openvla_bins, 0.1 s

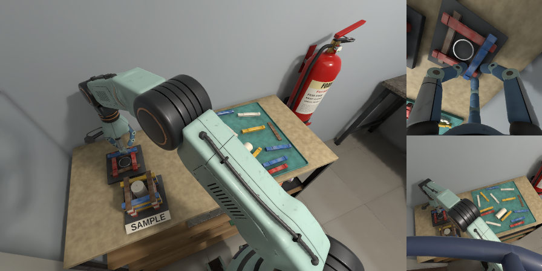R -307 44 709, 0 69 72, -35 -68 65, 28, tips 0 -24 147, 18 12 146, -18 12 146. Base. Head -22 51. Camera 1533, 0 -63 -77

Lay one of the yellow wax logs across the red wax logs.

146 123 130 128 128 128 54 128 128 128 128 128 128 128 128 128 128 128 128 128 128
